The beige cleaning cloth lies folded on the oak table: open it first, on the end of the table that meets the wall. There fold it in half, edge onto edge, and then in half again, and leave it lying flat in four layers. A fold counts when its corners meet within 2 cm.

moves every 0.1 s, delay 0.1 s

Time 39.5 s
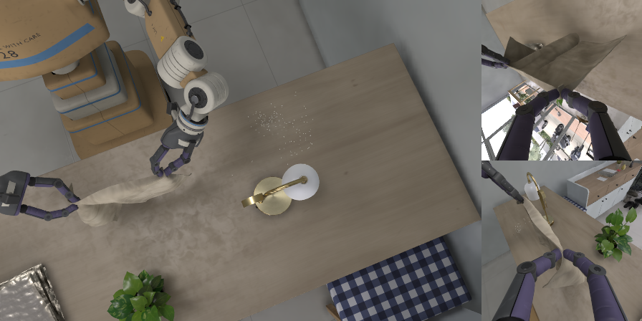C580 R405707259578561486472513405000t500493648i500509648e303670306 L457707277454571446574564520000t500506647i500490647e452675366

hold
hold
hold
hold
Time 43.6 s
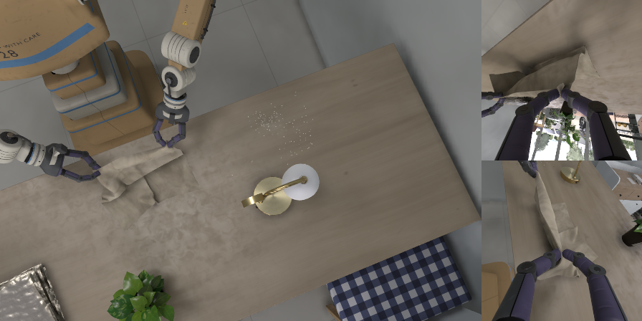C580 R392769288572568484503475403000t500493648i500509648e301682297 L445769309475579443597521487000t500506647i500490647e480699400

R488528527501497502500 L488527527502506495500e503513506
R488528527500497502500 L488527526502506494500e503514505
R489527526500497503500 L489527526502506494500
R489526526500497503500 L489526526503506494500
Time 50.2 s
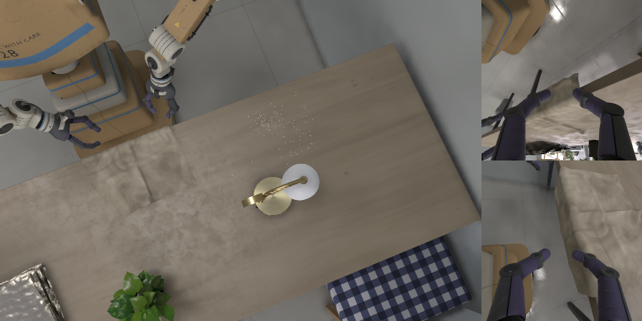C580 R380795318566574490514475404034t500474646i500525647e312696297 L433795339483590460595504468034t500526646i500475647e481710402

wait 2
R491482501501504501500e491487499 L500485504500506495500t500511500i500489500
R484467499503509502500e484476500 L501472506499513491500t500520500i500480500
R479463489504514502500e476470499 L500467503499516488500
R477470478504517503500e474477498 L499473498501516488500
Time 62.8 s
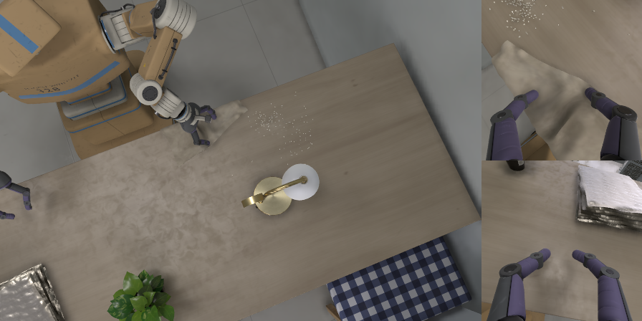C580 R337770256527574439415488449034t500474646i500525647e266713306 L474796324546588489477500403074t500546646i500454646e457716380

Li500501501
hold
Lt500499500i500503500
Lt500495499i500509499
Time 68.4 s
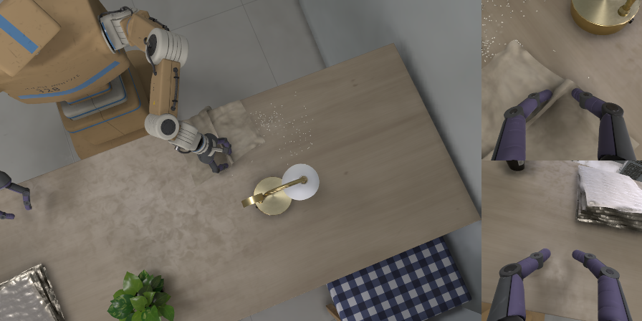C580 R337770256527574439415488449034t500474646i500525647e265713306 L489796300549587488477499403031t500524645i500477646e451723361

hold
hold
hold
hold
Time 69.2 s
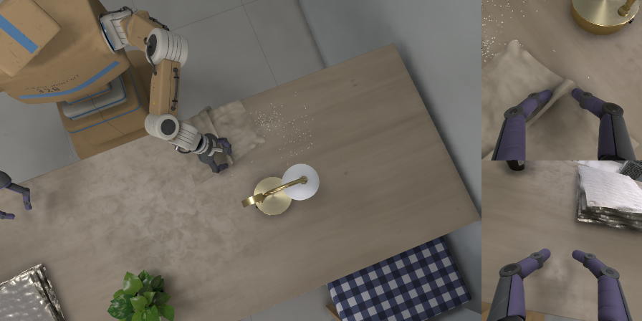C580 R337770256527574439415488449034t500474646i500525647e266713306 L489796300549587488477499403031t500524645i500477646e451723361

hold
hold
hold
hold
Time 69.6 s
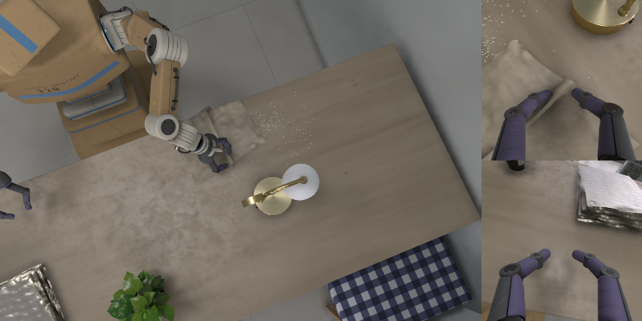C580 R337770256527574439415488449034t500474646i500525647e266713306 L489796300549587488477499403031t500524645i500477646e451723361

hold
hold
hold
hold
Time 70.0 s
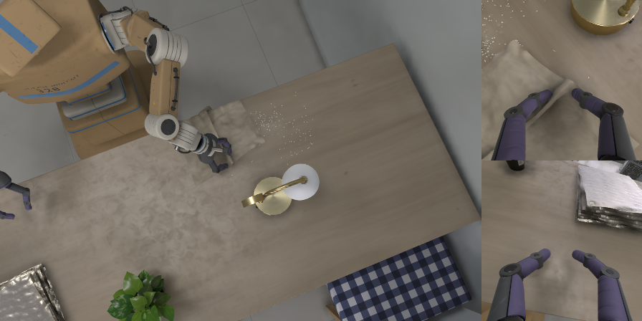C580 R337770256527574439415488449034t500474646i500525647e266713306 L489796300549587488477499403031t500524645i500477646e451723361

hold
hold
hold
hold
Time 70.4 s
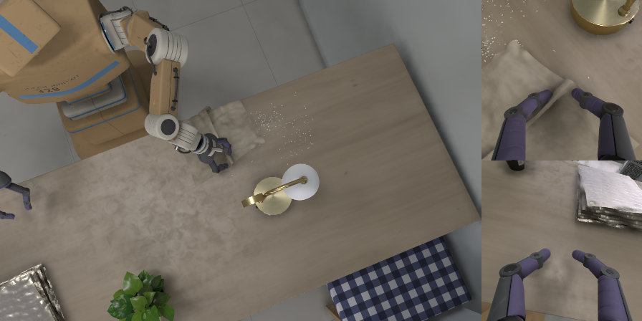C580 R337770256527574439415488449034t500474646i500525647e266713306 L489796300549587488477499403031t500524645i500477646e451723361

hold
hold
hold
hold
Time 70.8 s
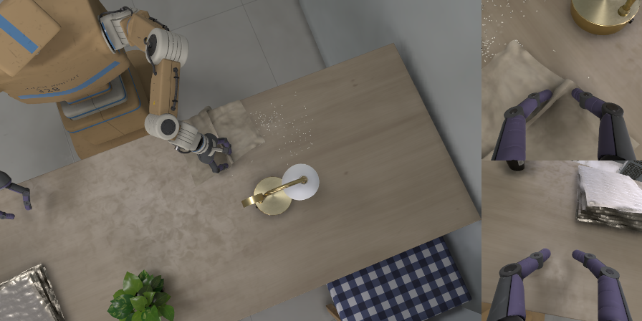C580 R337770256527574439415488449034t500474646i500525647e266713306 L489796300549587488477499403031t500524645i500477646e451723361

hold
hold
hold
hold
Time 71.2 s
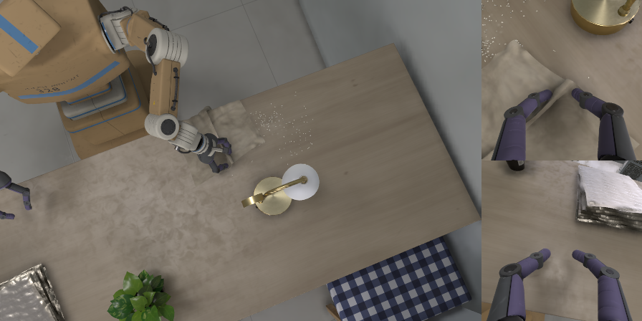C580 R337770256527574439415488449034t500474646i500525647e266713306 L489796300549587488477499403031t500524645i500477646e451723361

hold
hold
hold
hold
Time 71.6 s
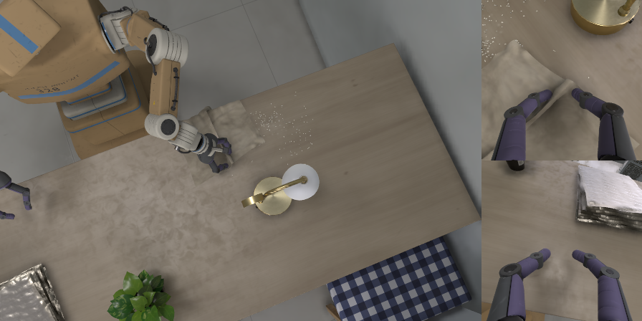C580 R337770256527574439415488449034t500474646i500525647e266713306 L489796300549587488477499403031t500524645i500477646e451723361

hold
hold
hold
hold
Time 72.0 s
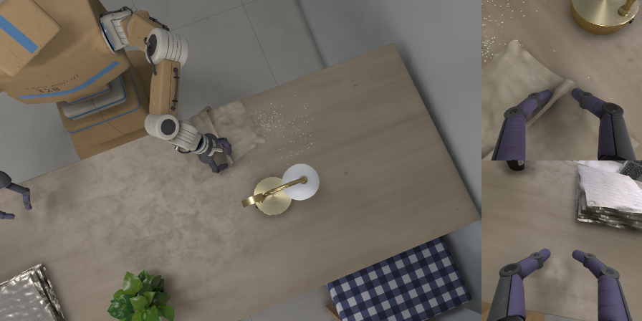C580 R337770256527574439415488449034t500474646i500525647e266713306 L489796300549587488477499403031t500524645i500477646e451723361

hold
hold
hold
hold
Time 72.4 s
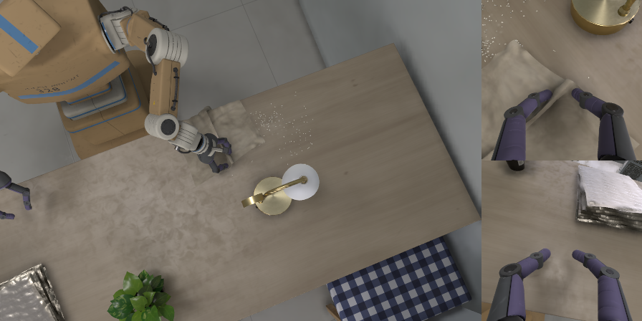C580 R337770256527574439415488449034t500474646i500525647e266713306 L489796300549587488477499403031t500524645i500477646e451723361

hold
hold
hold
L502501496500502499500
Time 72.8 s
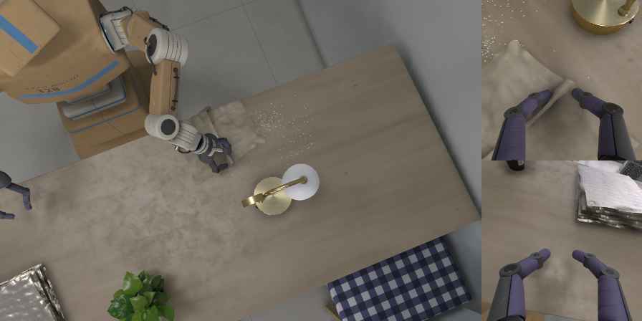C580 R337770256527574439415488449034t500474646i500525647e266713306 L489796300549587488477499403031t500524645i500477646e451723361

L505502488500504498500
L506502484500506498500
L506502482500506498500
L506502483499506498500
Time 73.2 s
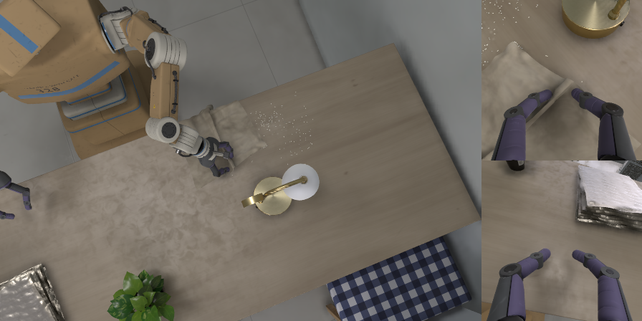C580 R337770256527574439415488449034t500474646i500525647e266713305 L491796295550586485472500404030t500523645i500477646e450725357

L507502482499506498500
L507501483500506498500
L506502483500506498500
L504502488
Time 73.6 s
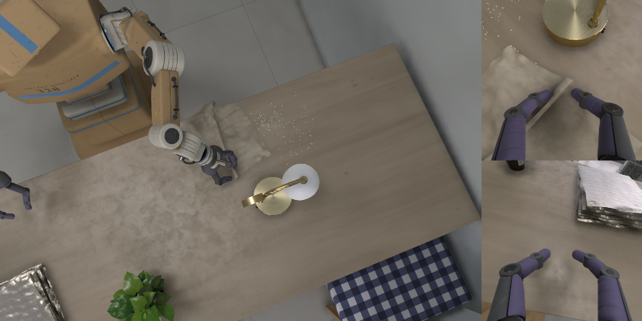C580 R337770256527574439415488449034t500474646i500525647e266713306 L494796286551584480463501407030t500523645i500476646e448728353

L502501496499502499500
hold
hold
hold
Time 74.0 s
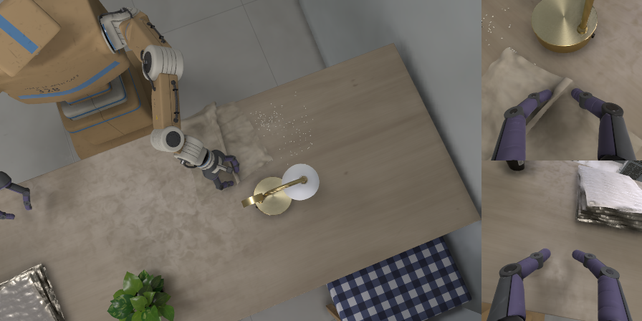C580 R337770256527574439415488449034t500474646i500525647e265713306 L494796285551583479461500408030t500523645i500477646e448729353

hold
hold
hold
hold
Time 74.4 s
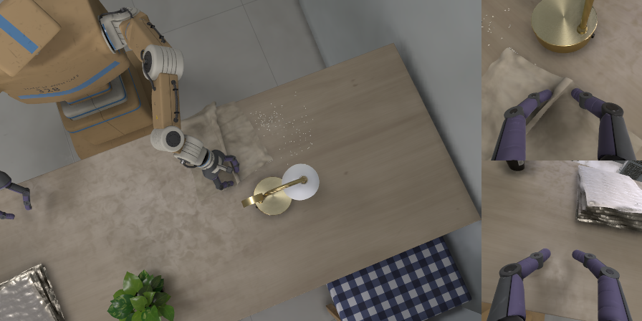C580 R337770256527574439415488449034t500474646i500525647e265713306 L494796285551583479461500408030t500523645i500477646e448729353

hold
hold
L500497501
L500487502t500504501i500497501e498502497
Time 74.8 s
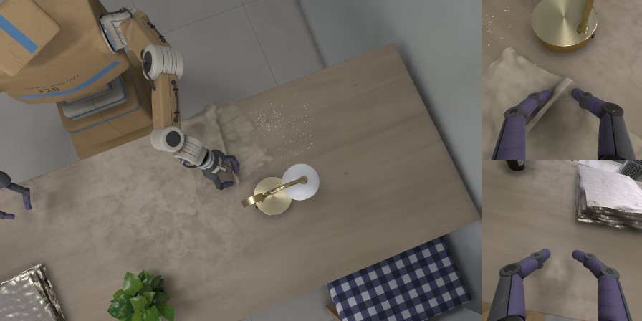C580 R337770256527574439415488449034t500474646i500525647e265713306 L494796285551583479461500408030t500523645i500477646e448729353

L500477504t500511501i500489501e498500498
L500474512500499501500t500518501i500481501e502496504
L500478521501497501500t500517500i500482500e504492510
L502487533501496502500
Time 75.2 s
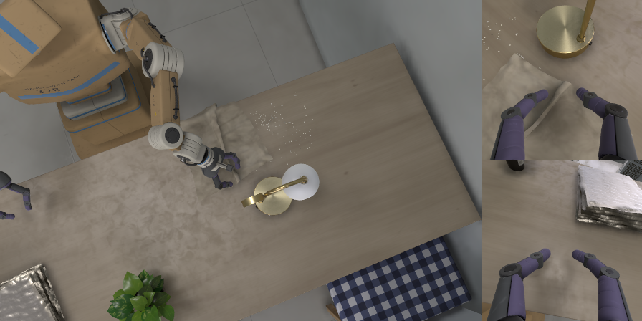C580 R337770256527574439415488449034t500474646i500525647e265713306 L494788288550584479462500407059t500539647i500463647e449726356

L504493542501494502500
L506496548502493502500
L505497548502493502500e515491531
L505497549502493503500e515492532
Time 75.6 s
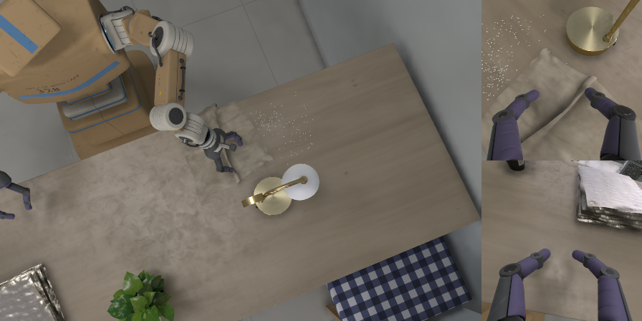C580 R337770256527574439415488449034t500474646i500525647e265713306 L496785305550585485470501405073t500545646i500456647e457721370

L504497546502494503500e513495529
L503498529
L501499512501498501500
L499499502
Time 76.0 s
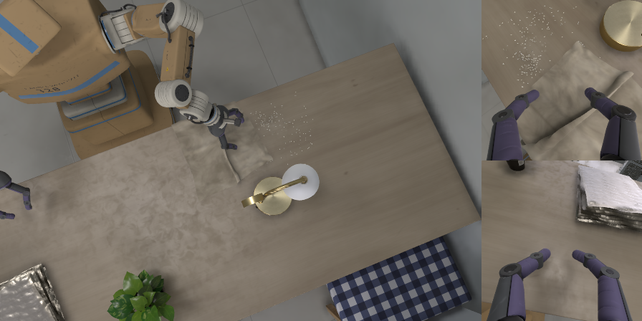C580 R337770256527574439415488449034t500474646i500525647e265714306 L498785319548587489476501403073t500545646i500455647e461719380

hold
hold
hold
hold
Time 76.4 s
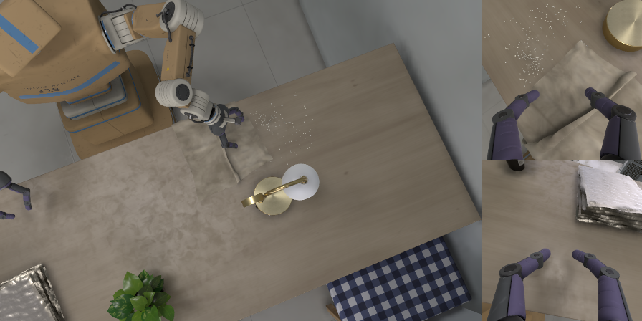C580 R337770256527574439415488449034t500474646i500525647e266713306 L498785319548587489476501403073t500545646i500455647e461719379

hold
L498498500
hold
hold
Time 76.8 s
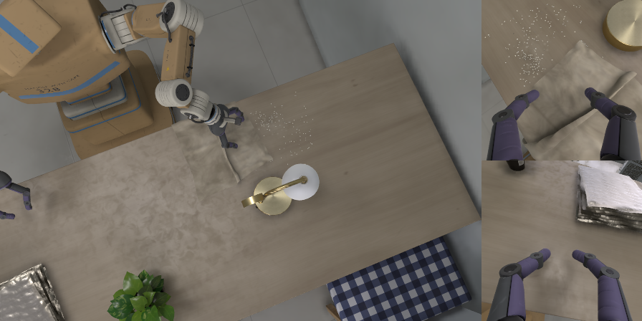C580 R337770256527574439415488449034t500474646i500525647e266713306 L498785319548587489476501403073t500545646i500455647e461719379

hold
hold
L499509500
L498519500500500499500
L498525500
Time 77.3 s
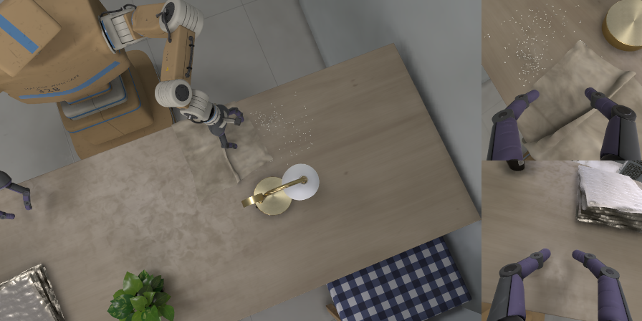C580 R337770256527574439415488449034t500474646i500525647e265713306 L497787319548587489476501403073t500545646i500455647e462721379

L498522500
L498514500
hold
L499499501
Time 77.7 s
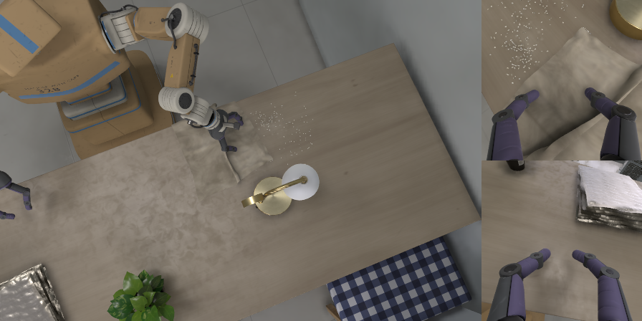C580 R337770256527574439415488449034t500474646i500525647e265713306 L497795319549587490476502403073t500545646i500455647e464724378

hold
hold
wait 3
L499499501
L499500501
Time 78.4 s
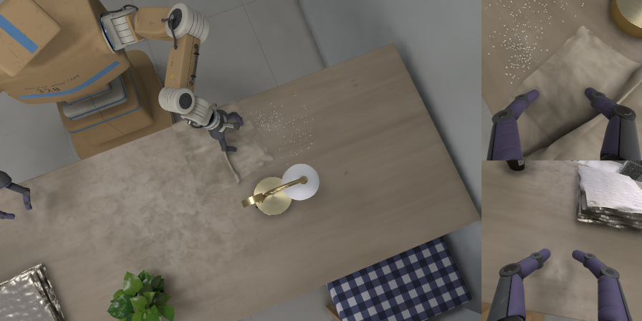C580 R337770256527574439415488449034t500474646i500525647e265713306 L497795319549587489476501403073t500545646i500455647e464724378

L499501501
L499502501
L504503502
L513502504500502499500
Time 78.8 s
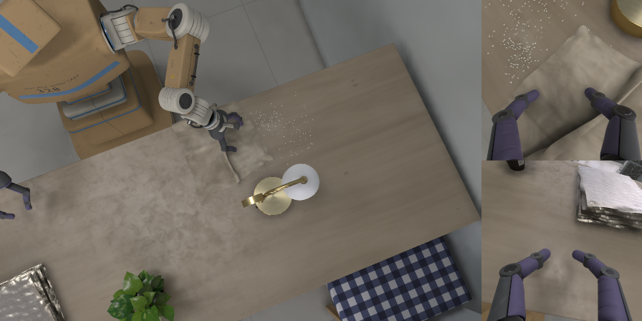C580 R337770256527574439415488449034t500474646i500525647e265713306 L497796319549586489476501403073t500545646i500455647e465724378

L520502507500503498500
L522502507500503498500
L523502508500503499500
L523502508500504499500i500499500
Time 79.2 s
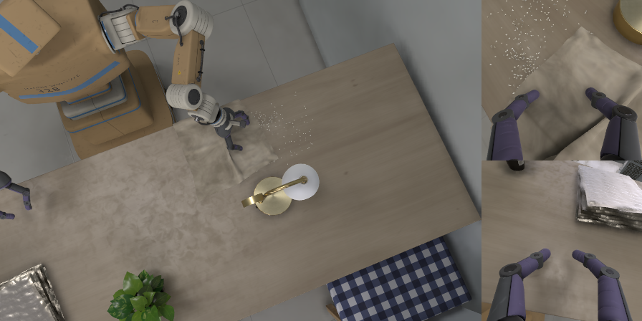C580 R337770256527574439415488449034t500474646i500525647e266714305 L504796320550585486473501404074t500547646i500456646e468726382

L524502508500504498500t500498500
L523502508500504498500
L523502508500503498500
L524502509499503497500t500497500i500498500
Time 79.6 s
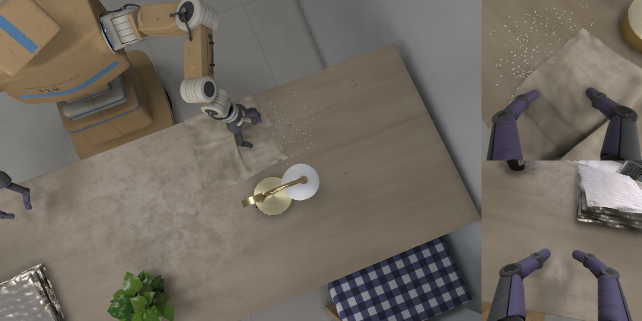C580 R337770256527574439415488449034t500474646i500525647e266714305 L514796323551584483467501406074t500547646i500456646e471729387

L525502510499502496500
L526501511499502496500i500498501
L526501511499501495500
L526501511498501495500
